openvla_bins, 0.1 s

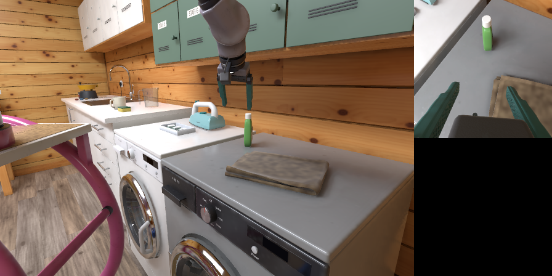R 93 -108 720, 17 65 74, 91 19 -37, 70. Camera 284, -3 -96 -26

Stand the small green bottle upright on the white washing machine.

137 126 139 131 117 119 214
